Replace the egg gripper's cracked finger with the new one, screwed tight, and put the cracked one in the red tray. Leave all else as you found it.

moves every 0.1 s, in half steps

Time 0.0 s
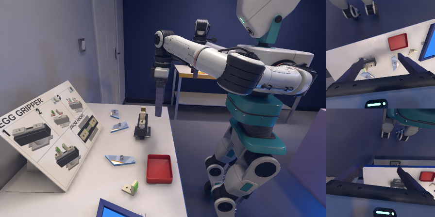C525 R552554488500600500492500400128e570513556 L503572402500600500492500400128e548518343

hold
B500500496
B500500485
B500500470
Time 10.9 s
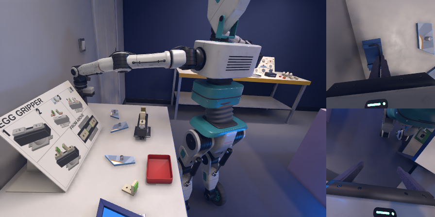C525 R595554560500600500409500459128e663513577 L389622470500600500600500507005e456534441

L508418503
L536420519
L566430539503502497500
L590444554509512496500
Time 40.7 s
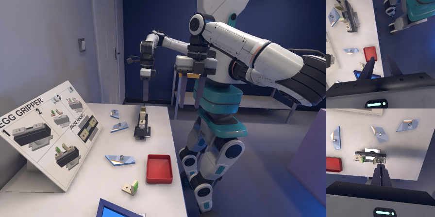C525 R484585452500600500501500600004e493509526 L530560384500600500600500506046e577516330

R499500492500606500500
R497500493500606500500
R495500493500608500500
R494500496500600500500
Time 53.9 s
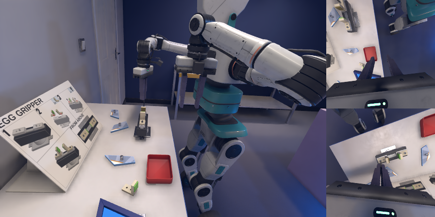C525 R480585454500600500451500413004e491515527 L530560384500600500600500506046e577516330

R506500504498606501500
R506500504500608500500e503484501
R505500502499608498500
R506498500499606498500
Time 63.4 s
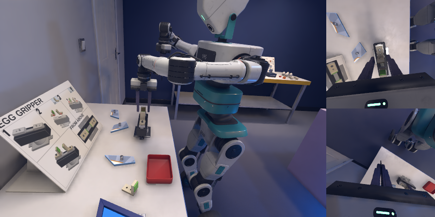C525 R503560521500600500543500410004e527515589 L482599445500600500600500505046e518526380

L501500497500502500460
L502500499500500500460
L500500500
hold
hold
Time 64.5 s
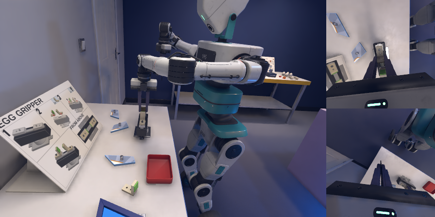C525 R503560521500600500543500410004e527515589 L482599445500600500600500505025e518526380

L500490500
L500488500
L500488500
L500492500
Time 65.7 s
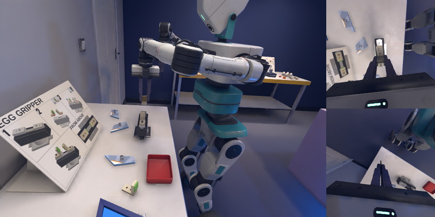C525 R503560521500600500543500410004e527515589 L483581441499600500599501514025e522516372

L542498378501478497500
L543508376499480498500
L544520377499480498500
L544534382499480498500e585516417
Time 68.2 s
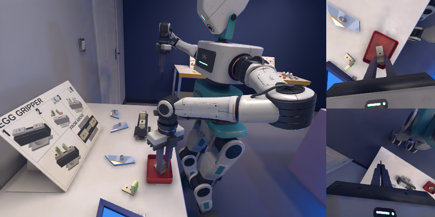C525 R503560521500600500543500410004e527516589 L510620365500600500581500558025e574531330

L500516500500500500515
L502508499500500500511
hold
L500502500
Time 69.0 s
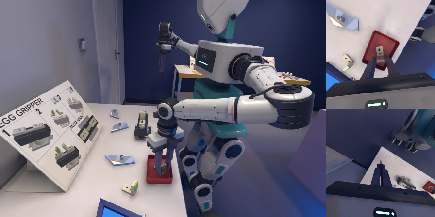C525 R503560521500600500543500410004e527515589 L510621365500600500581500558036e573531330

L488508518
L483512522
L481514523
L486512519
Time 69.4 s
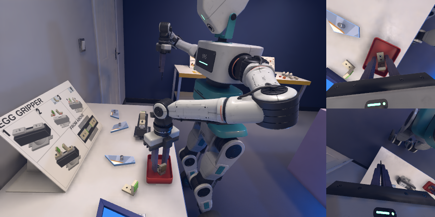C525 R503560521500600500543500410004e527515589 L507624370500600500581500558036e567533332

L491508515
L495504509
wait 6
L500500500500500500464
hold
hold
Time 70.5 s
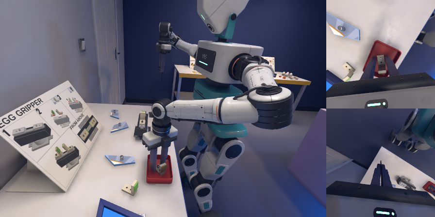C525 R503560521500600500543500410004e527515589 L506625372500600500581500558036e565533333

hold
hold
hold
hold
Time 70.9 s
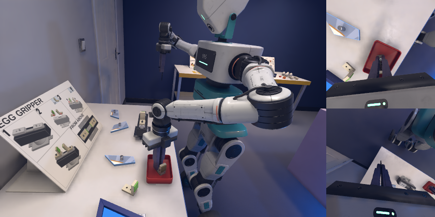C525 R503560521500600500543500410004e527515589 L506625372500600500581500558009e565533333

hold
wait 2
L500484500
L500464500500496500500
L497440497500486500500
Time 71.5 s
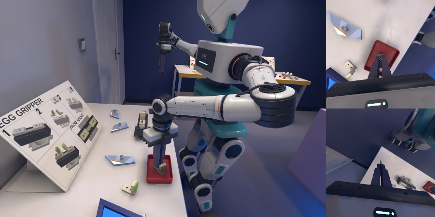C525 R503560521500600500543500410004e527515589 L506620372500600500580500560009e566532332

L488426488500474500500
L460440462500466500500
L432466435501462497500
L416484423501460497500
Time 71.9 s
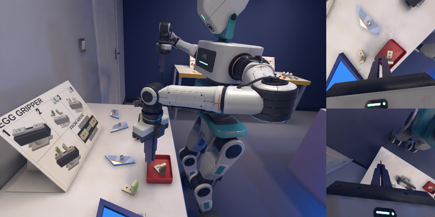C525 R503560521500600500543500410004e527515589 L495608361501600501561499579009e565529333

L412490420498462501500
L422502428497468503500
L437514442497474503500
L463526463498484501500
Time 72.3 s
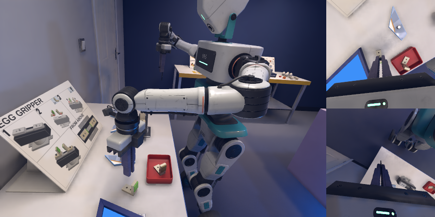C525 R503560521500600500543500410004e527515589 L480610347501600501541499591009e554530338

L485530485498494501500
L497520497
hold
hold
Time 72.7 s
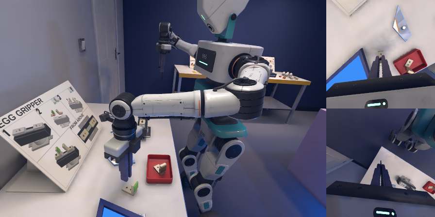C525 R503560521500600500543500410004e527515589 L479613346500600500540500592009e552532339

hold
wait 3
L500512500
L501526502
L501536502500498500500
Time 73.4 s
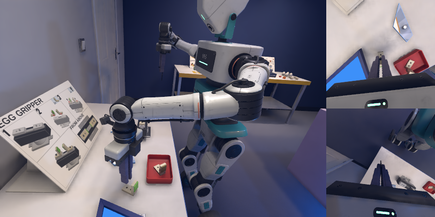C525 R503560521500600500543500410004e527515589 L479617347500600500540500592009e552533339

L499538503
L501534502
L500526500
L500514500
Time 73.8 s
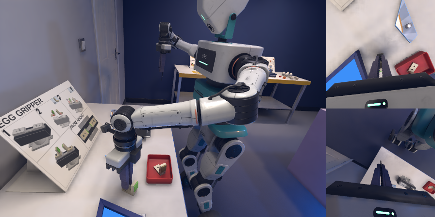C525 R503560521500600500543500410004e527515589 L479623347500600500539500592009e551536340

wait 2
L500500500
hold
L500502500
L498504501
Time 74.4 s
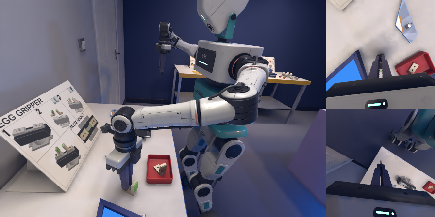C525 R503560521500600500543500410004e527515589 L479624347500600500539500592009e551536340

L498506501
L500508500
L502510499
L500510500
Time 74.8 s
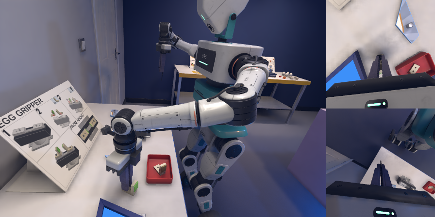C525 R503560521500600500543500410004e527515589 L479626347500600500539500592009e551537340

L500506500
hold
hold
L500500500500500500531
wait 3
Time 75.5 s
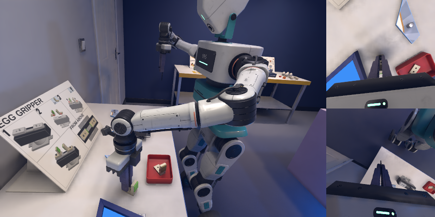C525 R503560521500600500543500410004e527515589 L479626347500600500539500592016e551537340

hold
hold
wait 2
L504496498
L507488497
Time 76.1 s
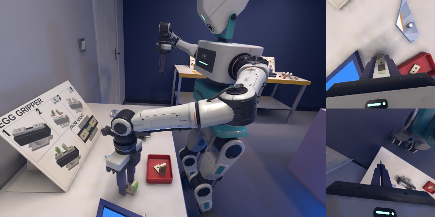C525 R503560521500600500543500410004e527515589 L479626347500600500539500592040e551537340

L517482493
L528484488
L530490488
L524494490
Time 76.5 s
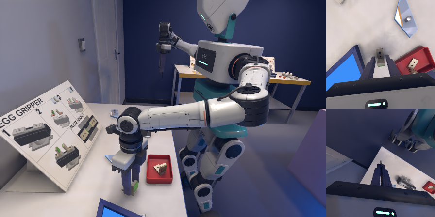C525 R503560521500600500543500410004e527515589 L484623345500600500539500592040e556535337

L517496493500500500460
hold
hold
hold
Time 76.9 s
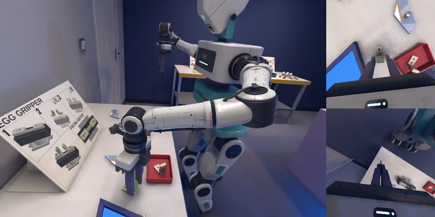C525 R503560521500600500543500410004e527515589 L486622344500600500539500592032e558535336

hold
hold
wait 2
L500484500500502500500
L500464500500504500500
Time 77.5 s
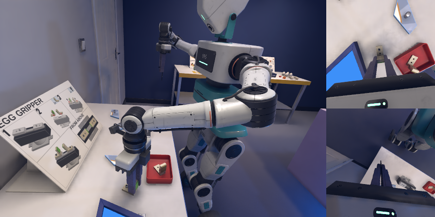C525 R503560521500600500543500410004e527515589 L486622344500600500540500592025e559534336

L501438502500512500500
L502420510500520500500
L501416543500528500500e499466498
L502426577501532497500e486468504
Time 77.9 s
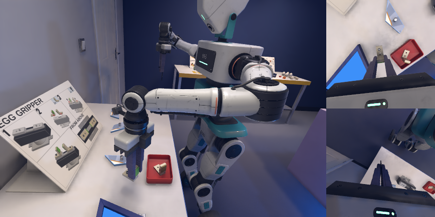C525 R503560521500600500543500410004e527514589 L486605348499600500553501585025e560529334

L505440600501532497500e478478509
L504450609499530498500e473484513
L503452611500530500500e465480519
L504454613502530499500
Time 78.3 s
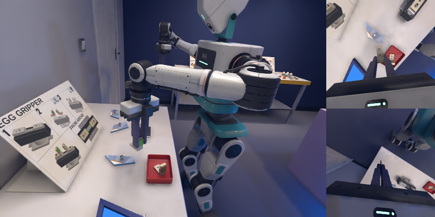C525 R503560521500600500543500410004e527515589 L487594368499600499569501572025e554524337

L506454612502530499500
L506454612502532499500
L504458613502532499500
L505468615501530497500
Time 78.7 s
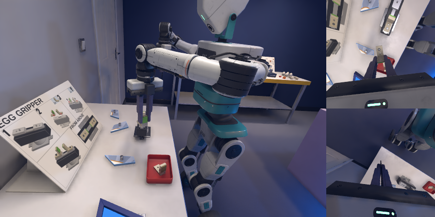C525 R503560521500600500543500410004e527515589 L488583396500600500586500551025e543520345

L504478620500530500500
L504486620500532500500e442480563
L505492621502532499500
L505498621502530499500
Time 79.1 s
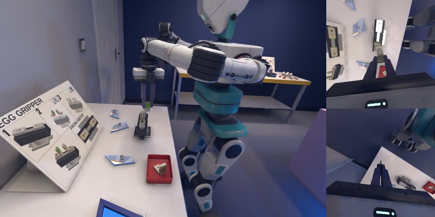C525 R503560521500600500543500410004e527515589 L489579423501600499596500529025e530516360

L504504620503530501500
L504512609503530501500
L503540568501524502500
L500566526501516502500
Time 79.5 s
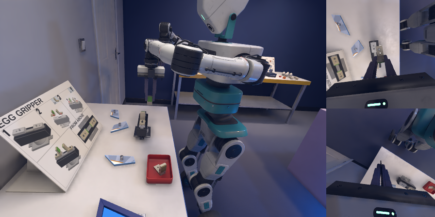C525 R503560521500600500543500410004e527515589 L490583445500600499600500508025e520518376

L500560504503508501500
L500540500
L500520500
hold
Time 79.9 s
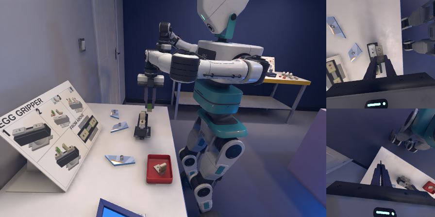C525 R503560521500600500543500410004e527515589 L490593445500600500600500504025e520523376

hold
hold
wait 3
L487502499
L473504498
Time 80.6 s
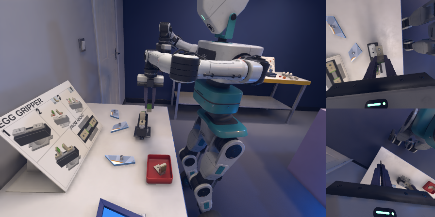C525 R503560521500600500543500410004e527515589 L490593445500600500600500504025e520523376

L467506499
L467508499
L476512499
L488514498
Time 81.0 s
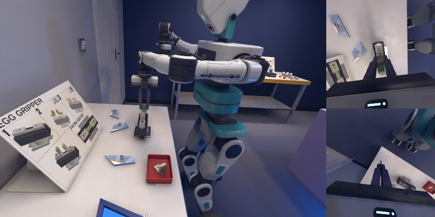C525 R503560521500600500543500410004e527515589 L483595445500600500600500504025e519524379

L496508500
hold
hold
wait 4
L500502500
